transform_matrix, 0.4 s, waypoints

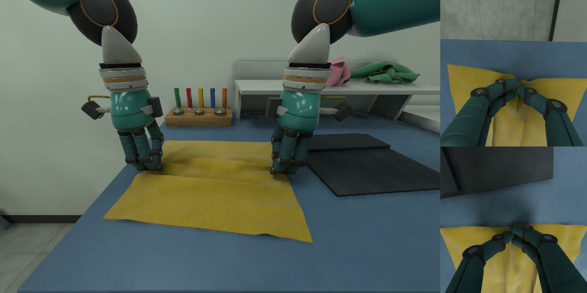R 430 -119 868, -3 3 -100, -100 3 3, 0, tips 0 -10 145, 12 4 146, -12 3 147. L 438 137 867, -2 -4 -100, 100 -3 -2, 0, tips 0 12 145, 12 -1 145, -12 -2 147. Base. Head 0 31. Camera 197 0 1057, 85 0 -52, 0 -100 0
right matrix: -0.033 -0.999 -0.028 0.430 -0.999 0.032 0.035 -0.119 -0.034 0.029 -0.999 0.868; gripper: 0.000; thumb: 0.000 -0.010 0.145; index: 0.012 0.004 0.146; middle: -0.012 0.003 0.147
left matrix: 0.029 0.999 -0.025 0.438 0.999 -0.030 -0.039 0.137 -0.040 -0.024 -0.999 0.867; gripper: 0.000; thumb: 0.000 0.012 0.145; index: 0.012 -0.001 0.145; middle: -0.012 -0.002 0.147
base: 0.000 0.000 0.000
head: 0.000 0.549

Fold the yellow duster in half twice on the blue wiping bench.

right matrix: -0.034 -0.999 -0.018 0.430 -0.999 0.034 0.021 -0.117 -0.020 0.019 -1.000 0.874; thumb: 0.000 -0.003 0.142; index: 0.012 -0.001 0.144; middle: -0.012 -0.004 0.144
left matrix: 0.027 0.999 -0.030 0.438 0.999 -0.028 -0.038 0.138 -0.038 -0.029 -0.999 0.863; thumb: 0.000 0.005 0.142; index: 0.012 0.002 0.143; middle: -0.012 0.005 0.143
head: 0.000 0.546
